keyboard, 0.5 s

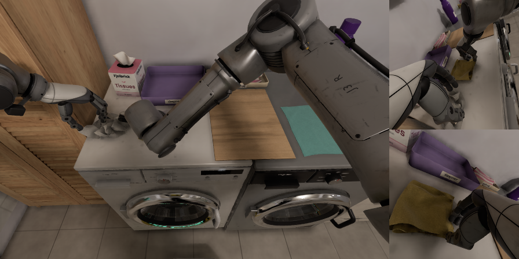R -89 535 439, 1 100 4, 43 -4 90, 22, tips 15 32 134, 24 70 135, 6 71 135, -11 69 131. L -312 414 389, 0 100 0, -79 0 -62, 49, tips 13 -19 134, 25 -83 136, 7 -83 135, -11 -84 131. Base. Head 0 49. Camera 551, 0 75 66, 100 0 0

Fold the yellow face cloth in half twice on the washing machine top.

R> a3 f1 q7 x22 thumb 2 14 -4 index -1 -9 -2 middle 0 -6 -2 ring 0 -2 0
